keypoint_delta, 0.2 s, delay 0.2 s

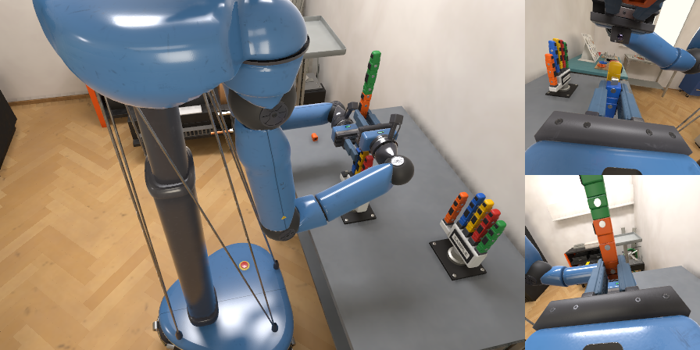R 292 648 871, -22 -2 98, 98 0 22, 22. L 301 768 832, 21 -1 -98, -98 2 -21, 23. Base. Camera 1770, 1 72 70, 100 -1 0

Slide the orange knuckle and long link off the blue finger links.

R500500500522499504480499495 L500507500523500506478501496 B500500500
